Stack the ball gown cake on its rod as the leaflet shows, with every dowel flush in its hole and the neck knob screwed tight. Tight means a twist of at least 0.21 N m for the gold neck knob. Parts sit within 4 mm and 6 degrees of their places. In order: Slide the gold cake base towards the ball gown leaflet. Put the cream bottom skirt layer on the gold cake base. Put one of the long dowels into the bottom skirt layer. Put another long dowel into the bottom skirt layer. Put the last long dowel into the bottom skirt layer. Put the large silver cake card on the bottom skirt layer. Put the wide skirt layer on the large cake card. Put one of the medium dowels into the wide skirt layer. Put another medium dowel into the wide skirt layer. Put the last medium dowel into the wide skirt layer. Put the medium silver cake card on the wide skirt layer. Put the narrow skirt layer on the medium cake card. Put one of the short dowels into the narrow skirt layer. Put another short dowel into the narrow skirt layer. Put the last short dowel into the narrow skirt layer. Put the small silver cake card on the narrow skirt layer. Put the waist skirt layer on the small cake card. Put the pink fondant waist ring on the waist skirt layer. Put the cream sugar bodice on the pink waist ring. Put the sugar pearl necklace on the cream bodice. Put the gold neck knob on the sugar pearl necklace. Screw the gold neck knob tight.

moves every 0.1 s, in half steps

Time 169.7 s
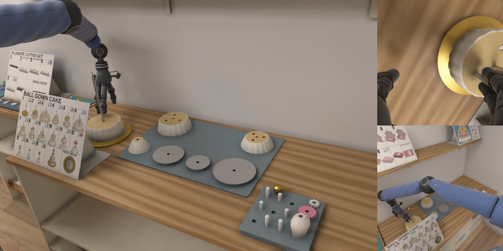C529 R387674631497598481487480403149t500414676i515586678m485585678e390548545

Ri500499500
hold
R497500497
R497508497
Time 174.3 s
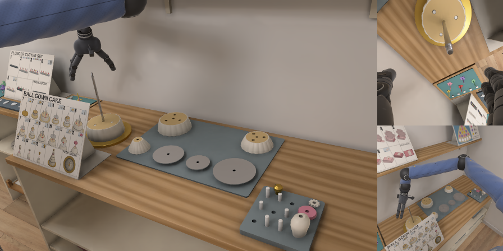C529 R384620614487594531405498468152t500407676i515591678m485591678e454530498

R507422479510532499500e519464471
R496444473506520497500
R491466473501508499500
R492484483
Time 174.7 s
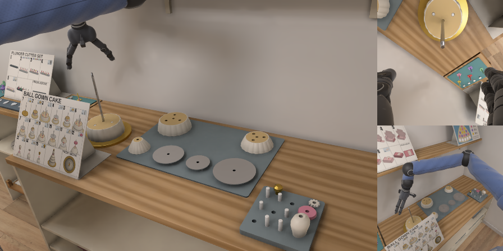C529 R385608608494592538401500484152t500407676i515591678m485591678e457524493

hold
hold
hold
hold
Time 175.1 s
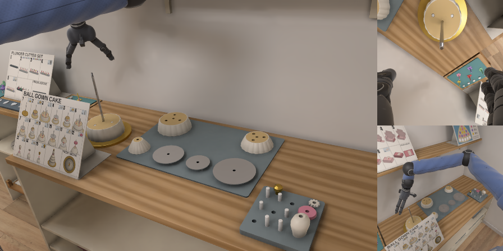C529 R385608608493593537401500483152t500407676i515591678m485591678e457524493

hold
R494496500
R493496501
hold
hold
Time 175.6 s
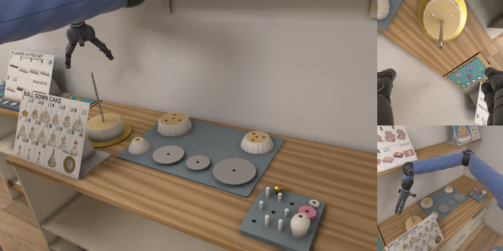C529 R385608608493593537401500483152t500407676i515591678m485591678e457523493

hold
R502506476
R505516453
R509520441
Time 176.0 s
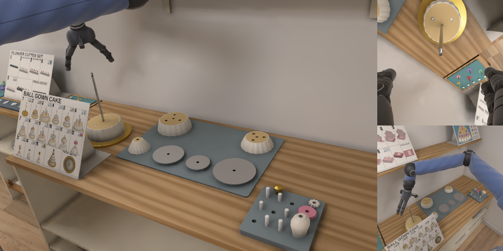C529 R386610603494593537401500484152t500407676i515591678m485591678e459525489

R507518441
R505516451
R502512468
R499506484
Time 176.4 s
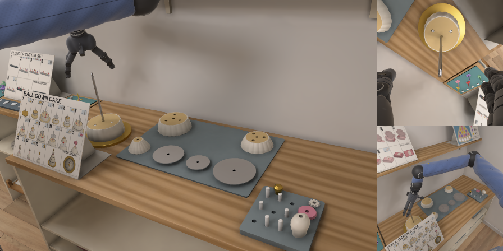C529 R388613593494592538401500483152t500407676i515591678m485591678e464528482

hold
R496498499
hold
hold
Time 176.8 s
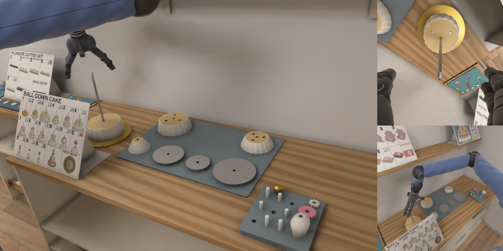C529 R388614593494593537401500483152t500407676i515591678m485591678e464528482

hold
hold
R497498500
hold
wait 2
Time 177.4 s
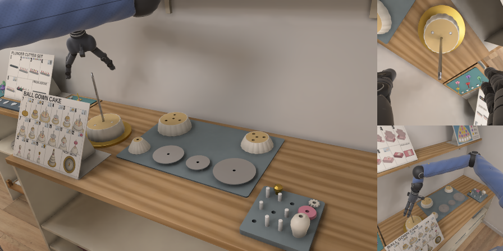C529 R388614593494593537401500483152t500407676i515591678m485591678e464528481

R503476494t500498498i500503498m500503498
R511458489500502500500
R534468475500510500500t500498499i500502499e518484464
R556494460500518500500e529496441
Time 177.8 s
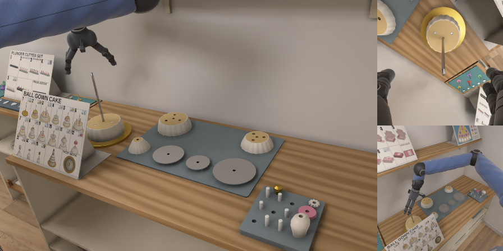C529 R392609590495593537401500487152t500406675i515593676m485593676e466525477

R572514447501524501500e535510424
R583524442501528501500
R584532441500526500500
R583534442500524500500
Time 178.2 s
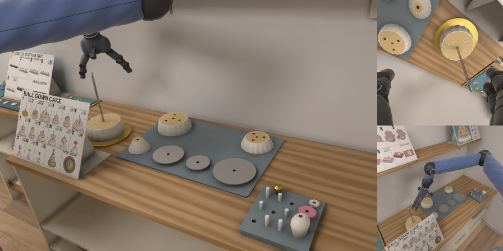C529 R410613578501592539400499505152t500405675i515593676m485594676e473528461

R580536442500522500500
R582538441501522499500e525524414
R583538442501522499500e520518411
R582540441501520501500
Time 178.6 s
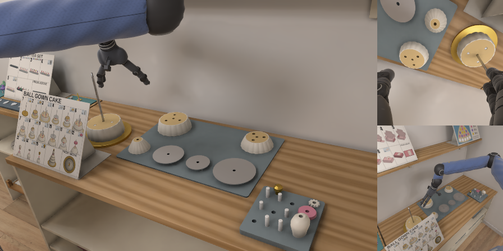C529 R429622566507592539402499522152t500405675i515593676m485594676e479532443

R582542441501520501500
R583540442501520499500
R582538443501520499500
R579540443500520500500e506518422
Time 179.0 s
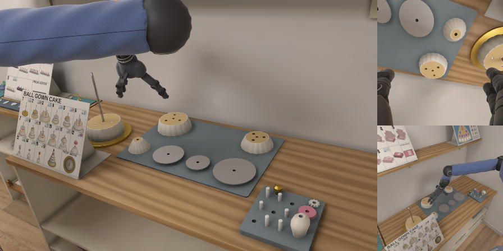C529 R447632553512592538407498536152t500405675i515593676m485594676e481538425

R582540443501522499500e503512425
R582540443501522499500
R582540443501520499500
R580542442501518499500
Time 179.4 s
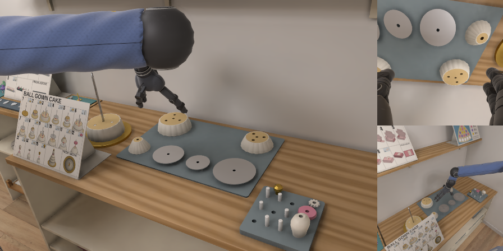C529 R466641541518592536413497550152t500405675i515593676m485594676e482541410

R583542442501520499500
R580542442500520500500e495510441
R580542445501520499500e494506448
R580542445501520499500
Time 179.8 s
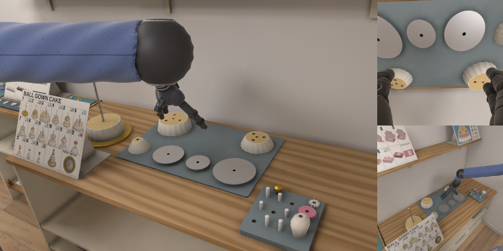C529 R484651529523591534422497562152t500405675i515593676m485594676e481543397

R580544442501522499500
R580544442501522499500
R579546443501522499500
R579546446501522499500e495508474
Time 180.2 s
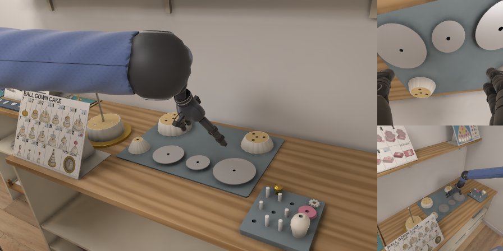C529 R500660518528591530431497572152t500405675i515593676m485594676e479546388

R579548446501524499500
R577548448501524499500
R573556446501518499500
R566556453501512499500
